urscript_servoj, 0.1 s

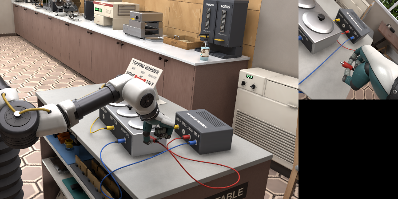R joints 14 54 95 65 -69 -9, 486 -465 115, -1 7 -100, 97 24 1, 3, tips 18 33 106, 18 58 107, 6 45 63, -10 43 56, -22 42 51. Torso joints 387. Base. Camera -78 -1261 600, 53 78 -33, 84 -54 5
servoj([0.2380, 0.9411, 1.6532, 1.1270, -1.2087, -0.1594])
rq_move(246)
set_thumb([0.018, 0.033, 0.106])
set_index([0.018, 0.058, 0.107])
set_middle([0.006, 0.045, 0.063])
set_ring([-0.010, 0.043, 0.056])
set_little([-0.022, 0.042, 0.051])
set_torso([0.387])
set_base([0.000, 0.000, 0.0000])

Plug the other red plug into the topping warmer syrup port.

servoj([0.2416, 0.9419, 1.6395, 1.1342, -1.2066, -0.1704])
rq_move(254)
set_thumb([0.018, 0.037, 0.104])
set_index([0.019, 0.052, 0.105])
set_little([-0.021, 0.042, 0.051])
set_base([0.005, 0.055, -0.0690])
